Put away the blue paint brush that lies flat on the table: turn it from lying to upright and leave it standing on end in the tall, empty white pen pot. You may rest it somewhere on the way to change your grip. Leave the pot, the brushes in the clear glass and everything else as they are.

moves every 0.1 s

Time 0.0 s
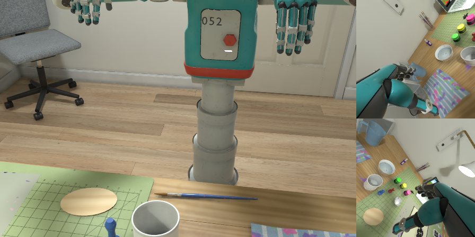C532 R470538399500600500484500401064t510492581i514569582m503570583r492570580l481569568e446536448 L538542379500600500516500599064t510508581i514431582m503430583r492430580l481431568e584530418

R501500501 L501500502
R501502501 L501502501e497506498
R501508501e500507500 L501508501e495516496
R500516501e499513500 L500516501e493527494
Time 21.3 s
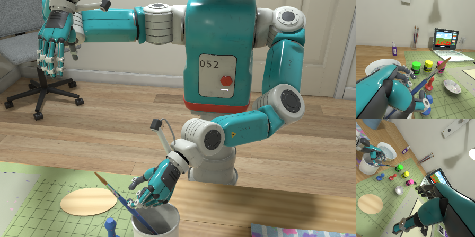C532 R451563405500600500484500401064t510492581i514569582m503570583r492570580l481569568e438561460 L480605367414551499499500600015t510487572i511452573m504471549r493474543l486474539e553592418

L517489502t500507500i499492500
L523484502e521494494
L527479502t500508500i499490500
L529475502t500511505i500487506
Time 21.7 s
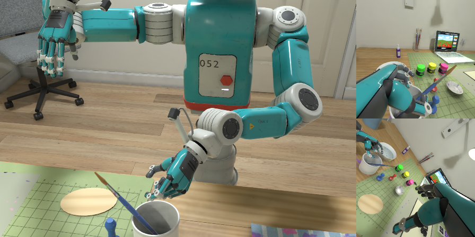C532 R451563405500600500484500401064t510492581i514569582m503570583r492570580l481569568e437561460 L489599367414551499498500600026t510493572i510444573m504471549r493474543l486474539e562591416

L528474502t500508503i500491504
L524477503t500510505i500491505
L519482503
L514487502t500505503
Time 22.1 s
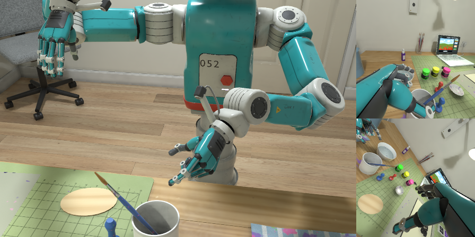C532 R451563405500600500484500401064t510492581i514569582m503570583r492570580l481569568e437561460 L499589367414552499498500600045t510505578i510431580m504471549r493474543l486474539e571588415

L509492502
hold
L502499501
hold
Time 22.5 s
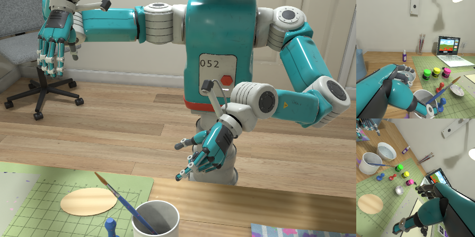C532 R451563405500600500484500401064t510492581i514569582m503570583r492570580l481569568e437561460 L501588367414551499499500600047t510507580i510430580m504471549r493474543l486474539e573587415

hold
hold
hold
hold
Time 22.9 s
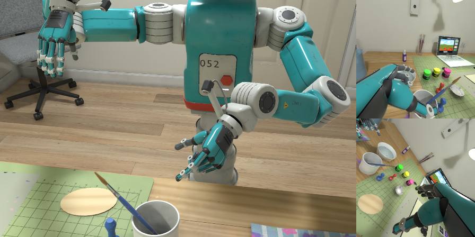C532 R451563405500600500484500401064t510492581i514569582m503570583r492570580l481569568e437561460 L501588367414551499499500600047t510507580i510430580m504471549r493474543l486474539e573587415

hold
hold
hold
hold
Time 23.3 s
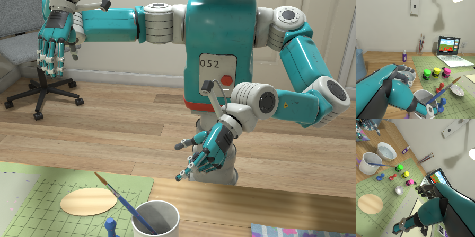C532 R451563405500600500484500401064t510492581i514569582m503570583r492570580l481569568e437561460 L501588367414551499499500600047t510507580i510430580m504471549r493474543l486474539e573587415

done
